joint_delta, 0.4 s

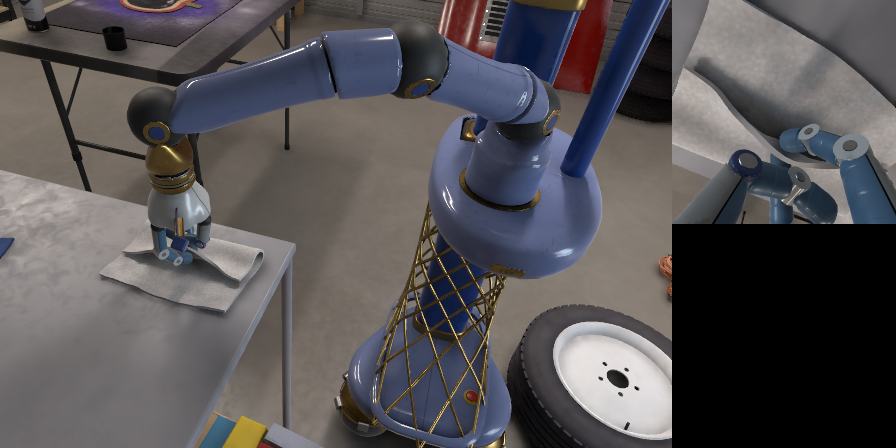R joints 36 60 -34 55 28 74 25, 436 -476 978, -5 0 -100, 2 -100 0, 14, tips 0 27 97, 7 1 141, -11 3 143. Torso joints 590. Camera 914 -133 1535, -74 -17 -65, -28 96 7

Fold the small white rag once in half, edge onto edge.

R522563521357521545552487t500501503i495499498m507499497
